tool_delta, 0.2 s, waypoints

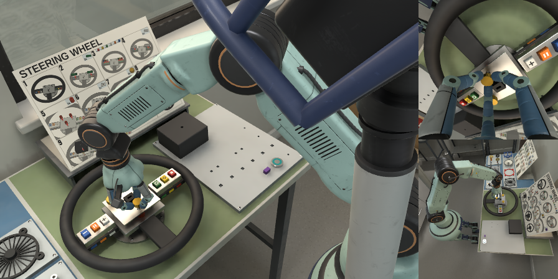R -213 727 579, 8 100 4, -89 6 46, 19, tips 0 -19 147, 14 7 146, -16 9 147. Base. Camera 823, -3 68 74, 100 5 0

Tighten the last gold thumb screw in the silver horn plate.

R500500501499501500486t499509496i495497497m508493496 B500500500
